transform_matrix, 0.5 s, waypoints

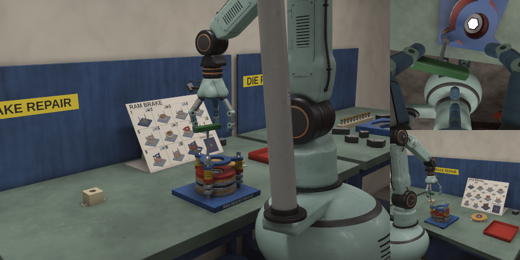R 284 -1 247, 0 0 -100, -48 -88 0, 97, tips 0 -57 146, 49 28 147, -49 28 147. Base. Camera -452 895 491, 66 -72 -21, -74 -67 -3
matrix: 0.878 -0.478 0.002 0.284 -0.478 -0.878 -0.003 -0.001 0.004 0.002 -1.000 0.247; gripper: 0.097; thumb: 0.000 -0.057 0.146; index: 0.049 0.028 0.147; middle: -0.049 0.028 0.147
base: 0.000 0.000 0.000

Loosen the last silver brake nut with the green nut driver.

matrix: 0.791 -0.612 -0.004 0.266 -0.612 -0.791 0.004 0.010 -0.005 -0.001 -1.000 0.249; gripper: 0.098; thumb: 0.000 -0.058 0.147; middle: -0.050 0.028 0.147
